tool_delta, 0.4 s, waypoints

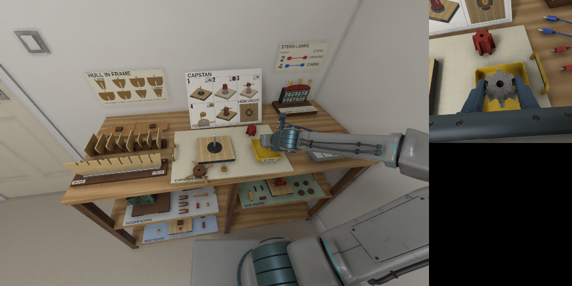R 242 521 540, -2 69 72, 100 -1 4, 45. Camera 613, 0 71 71, 100 0 0

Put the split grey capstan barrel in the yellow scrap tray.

R477501520499500501485
